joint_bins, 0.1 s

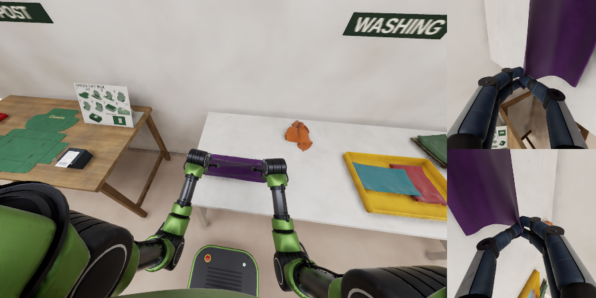R joints -10 3 108 -2 -98 11, 598 -156 122, 79 -2 -61, 61 -2 79, 0, tips 0 -5 146, 12 4 147, -12 2 147. L joints -7 2 109 -1 -99 6, 596 169 122, 79 -2 -62, -62 2 -79, 0, tips 0 5 146, 12 -5 147, -12 -5 148. Torso joints 642. Base. Head 8 52. Camera 108 11 861, 61 9 -79, 14 -99 0

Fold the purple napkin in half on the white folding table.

127 124 133 127 130 129 0 128 128 128 128 128 128 128 128 128 128 126 133 128 126 128 0 128 128 128 128 128 128 128 128 128 128 128 128 128 128 128
